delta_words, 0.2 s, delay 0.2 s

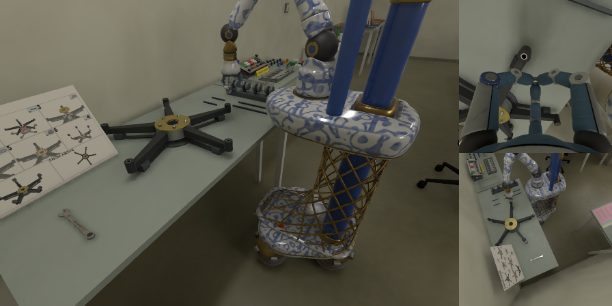R -5 374 1064, 0 100 1, 63 1 -78, 8, tips 0 -13 132, 10 6 132, -11 6 132. Base. Camera 1296, -2 56 83, 100 3 0

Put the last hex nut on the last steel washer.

R left 62 up 41 near 48 ccw 18 close 8t500503498i496498497m504498497 B500500500
